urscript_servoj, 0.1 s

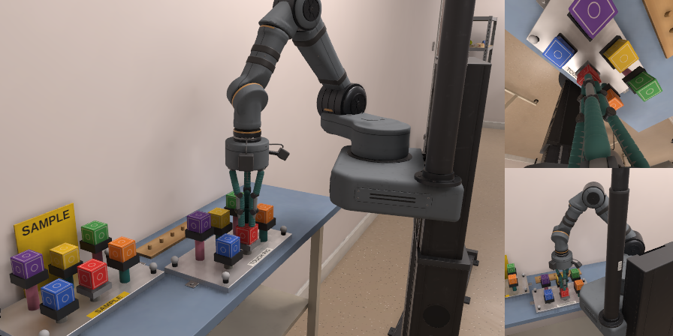R joints 46 -102 31 120 -9 34 -28, 349 153 100, 0 0 -100, 97 -26 0, 13. Torso joints 795. Base. Camera 46 1133 543, 27 -92 -29, -96 -28 0
servoj([0.8077, -1.7841, 0.5351, 2.0930, -0.1535, 0.5916, -0.4854])
rq_move(230)
set_torso([0.795])
set_base([0.000, 0.000, 0.0000])

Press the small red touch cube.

servoj([0.8082, -1.7839, 0.5431, 2.0928, -0.1501, 0.5839, -0.4848])
set_base([0.000, 0.000, 0.0001])
